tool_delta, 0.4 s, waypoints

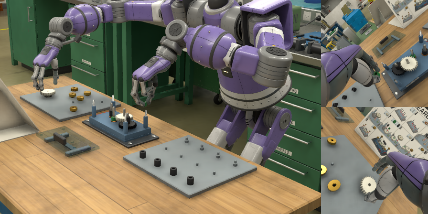R -408 600 1872, -1 100 -1, -51 -1 -86, 67, tips 15 5 125, 24 87 126, 7 88 126, -10 40 66. L -42 530 1497, -2 100 -1, 86 3 51, 8, tips 15 -35 124, 24 -58 126, 7 -57 125, -10 -44 55. Base. Camera 662, 0 34 94, 100 -1 0

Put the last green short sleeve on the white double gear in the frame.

R500500500500500500501t500500500i500500500m500500500r500500500 L584485510500500495492t501492498i499506498m500503499r500500500 B500500500
